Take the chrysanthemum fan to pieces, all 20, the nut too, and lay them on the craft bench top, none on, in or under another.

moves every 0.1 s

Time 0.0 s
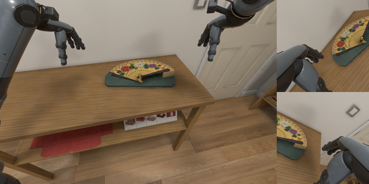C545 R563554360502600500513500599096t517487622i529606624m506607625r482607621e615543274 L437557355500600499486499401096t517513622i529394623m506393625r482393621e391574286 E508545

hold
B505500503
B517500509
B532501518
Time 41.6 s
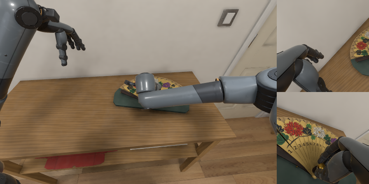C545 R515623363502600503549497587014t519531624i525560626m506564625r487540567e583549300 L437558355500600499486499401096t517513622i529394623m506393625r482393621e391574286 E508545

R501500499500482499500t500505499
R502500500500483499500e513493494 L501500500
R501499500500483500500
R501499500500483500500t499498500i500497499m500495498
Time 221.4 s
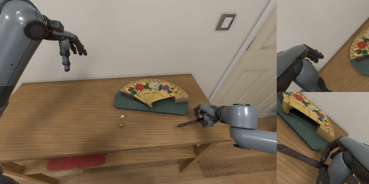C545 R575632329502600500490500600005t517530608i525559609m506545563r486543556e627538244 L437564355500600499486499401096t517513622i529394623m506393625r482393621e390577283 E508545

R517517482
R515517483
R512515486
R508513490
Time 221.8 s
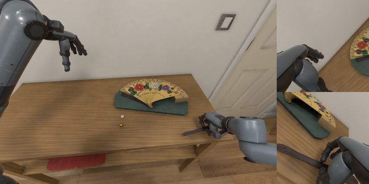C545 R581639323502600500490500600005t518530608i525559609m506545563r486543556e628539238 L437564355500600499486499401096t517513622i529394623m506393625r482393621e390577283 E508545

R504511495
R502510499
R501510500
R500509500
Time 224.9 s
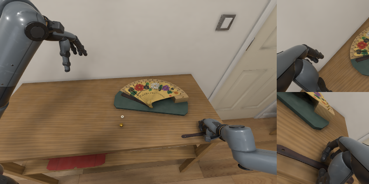C545 R582648322502600500508500600010t517527608i525562609m506545564r486542557e628546243 L437564355500600499486499401096t517513622i529394623m506393625r482393621e390577283 E508545

Rm500500506r500498507
Rm500500506r500500506
Rm500500505r500500504
Rm500500504
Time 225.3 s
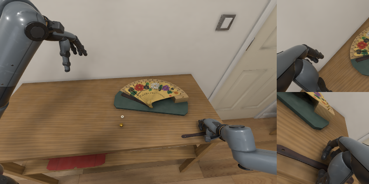C545 R582648322502600500508500600013t517526608i526566609m506544572r487541565e628546243 L437564355500600499486499401096t517513622i529394623m506393625r482393621e390577283 E508545

Rm500500502r500500501
Rr500500501
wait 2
R500498500
R500496500
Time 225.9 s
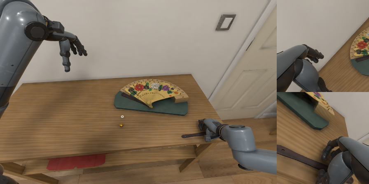C545 R582648322502600500508500600013t517526608i526566609m506544574r487540567e628545243 L437564355500600499486499401096t517513622i529394623m506393625r482393621e390577283 E508545

R500493500
R499489501
R496486504
R492484508
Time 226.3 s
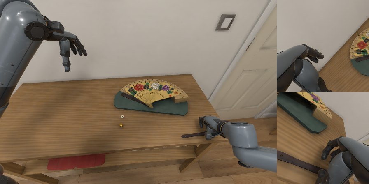C545 R581643324502600500508500600013t517526608i526566609m506544574r487540567e628543242 L437564355500600499486499401096t517513622i529394623m506393625r482393621e390577283 E508545

R486482513
R480481518
R475481523
R474481526
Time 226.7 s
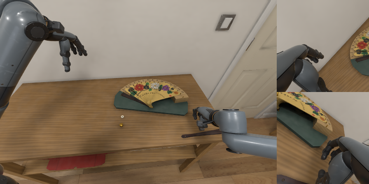C545 R571635332502600500508500600013t517526608i526566609m506544574r487540567e627543248 L437564355500600499486499401096t517513622i529394623m506393625r482393621e390577283 E508545

R473481527e491497530
R473482526
R472484527500498500500
R471487528500496500500
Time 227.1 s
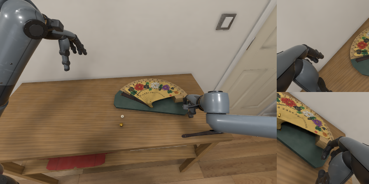C545 R559627344502600499506501600013t517526608i526566609m506544574r487540567e622541261 L437563355500600499486499401096t517513622i529394623m506393625r482393621e390577283 E508545

R470493528500494500500
R470498528501492500500
R470501529501491500500
R470502530500491500500e478503531
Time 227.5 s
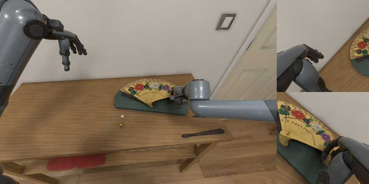C545 R546626356502600499494501600013t517526608i526566609m506544574r487540567e614543275 L437563355500600499486499401096t517513622i529394623m506393625r482393621e390577283 E508545

R470502529500491500500
R472502527501492500500
R476504523501493500500
R480505519501494501500
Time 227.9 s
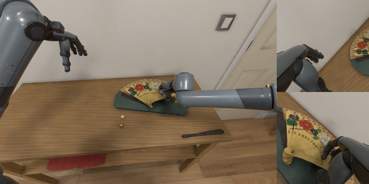C545 R534628367503600500482501598013t517526608i526566609m506544574r487540567e604546286 L437564355500600499486499401096t517513622i529394623m506393625r482393621e390577283 E508545

R486507513501495501500e487504512
R493508506 Le500500501
R497506502
R500505500
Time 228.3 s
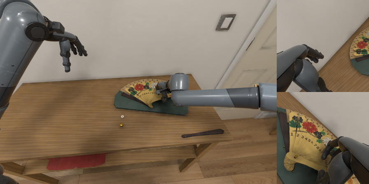C545 R531631370502600500479500598013t517526608i526566609m506544574r487540567e601549290 L437564355500600499486499401096t517513622i529394623m506393625r482393621e390578283 E508545

R500500501
hold
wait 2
Rt500503500i500497500
Rt500502499i500498499
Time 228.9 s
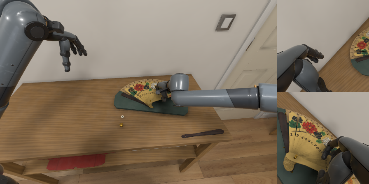C545 R531632370502600500479500598012t517526608i526566609m506544574r487540567e601549289 L437564355500600499486499401096t517513622i529394623m506393625r482393621e390578283 E508545

Rt501504498i500496498m500500498r500500498
Rt500501500i500499500m500500501r500499500
Rt500501500i500498500m500499500r500500499
Ri500500501m500500501r500500501
Ri500499500
Rt500503499i500497499m500500498r500500499
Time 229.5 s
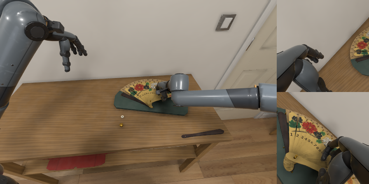C545 R531632370502600500479500598007t518529607i525562609m506544574r487540566e601549289 L437564355500600499486499401096t517513622i529394623m506393625r482393621e390578283 E508545

Rt499500500i500499500m500500501r500500501
Ri500501501m500500501r500500501
Rt500499501i500502501r500500501
hold
R500501500
R499503499
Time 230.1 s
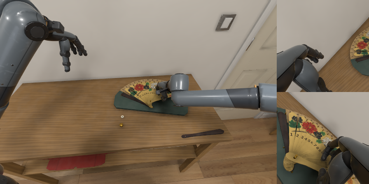C545 R531632370502600500479500598007t517530608i525563609m506544575r487540567e601549289 L437564355500600499486499401096t517513622i529394623m506393625r482393621e390578283 E508545

R500506499
R500507499
R501507499
R501506500
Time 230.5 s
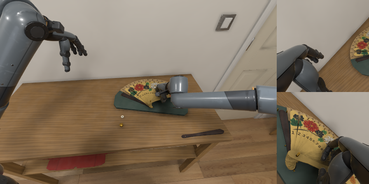C545 R531635369502600500479500598007t517530608i525563609m506544575r487540567e600551290 L437564355500600499486499401096t517513622i529394623m506393625r482393621e390578283 E508545

R500504500
R500502500
hold
hold
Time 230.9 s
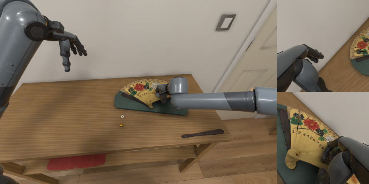C545 R531636370502600501479500598007t517530608i525562609m506544575r487540567e600552290 L437564355500600499486499401096t517513622i529394623m506393625r482393621e390577283 E508545

Rt500504500i500497500
Rt500506500i500495500
hold
Ri500495500
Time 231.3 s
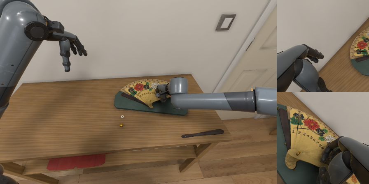C545 R531636370502600500479500598002t517533608i525559609m506544575r487540567e600552290 L437564355500600499486499401096t517513622i529394623m506393625r482393621e390578283 E508545

Rt500500499i500498499
Rt501502497i500497497m500500498r500500498
Rt501505496i500495496m500500497r500500497
Rm500500497r500500497
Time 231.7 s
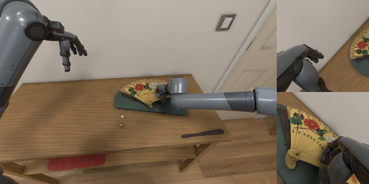C545 R531636369502600500479500598002t517533607i525559608m506544573r487540565e600552290 L437564355500600499486499401096t517513622i529394623m506393625r482393621e390577283 E508545

Rt501506498m500500497r500500497
Rm500500497r500500497
Rm500500497r500500497
Rm500500497r500500497
